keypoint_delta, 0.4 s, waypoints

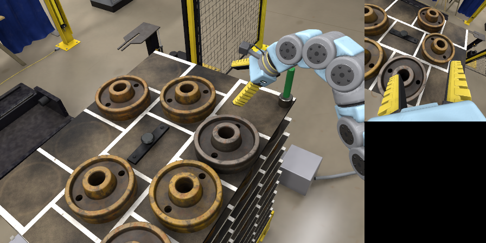R 90 599 689, -60 73 32, 7 -35 93, 92. Camera 1969, -8 73 68, 99 11 0

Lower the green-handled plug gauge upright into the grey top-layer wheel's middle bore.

R626514551451461536543499530
